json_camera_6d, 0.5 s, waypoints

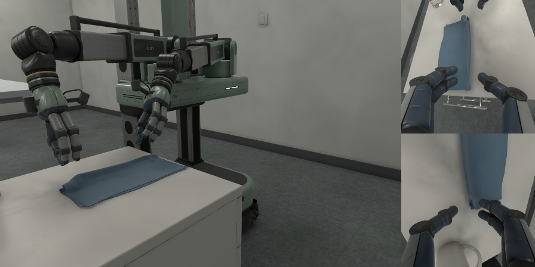R -283 48 597, 29 96 -1, 64 -20 -74, 36, tips 0 -27 146, 12 26 147, -12 26 147. L -145 8 732, -21 87 -45, -64 22 73, 34, tips 0 26 145, 12 -26 146, -12 -25 146. Camera 857, -2 -96 -26
{"right": {"position": [-0.283, 0.048, 0.597], "rotation": [0.709, -0.207, 0.675, 0.645, -0.198, -0.738], "gripper": 0.036, "thumb": [0.000, -0.027, 0.146], "index": [0.012, 0.026, 0.147], "middle": [-0.012, 0.026, 0.147]}, "left": {"position": [-0.145, 0.008, 0.732], "rotation": [-0.735, -0.444, -0.512, -0.644, 0.219, 0.733], "gripper": 0.034, "thumb": [0.000, 0.026, 0.145], "index": [0.012, -0.026, 0.146], "middle": [-0.012, -0.025, 0.146]}}

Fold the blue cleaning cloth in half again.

{"right": {"position": [-0.269, 0.031, 0.584], "rotation": [0.945, -0.169, 0.281, 0.281, -0.026, -0.959], "gripper": 0.036, "thumb": [0.000, -0.027, 0.146], "index": [0.012, 0.026, 0.147], "middle": [-0.012, 0.026, 0.147]}, "left": {"position": [-0.083, -0.009, 0.740], "rotation": [-0.871, -0.472, -0.135, -0.332, 0.364, 0.870], "gripper": 0.035, "thumb": [0.000, 0.027, 0.146], "index": [0.012, -0.026, 0.147], "middle": [-0.012, -0.025, 0.147]}}
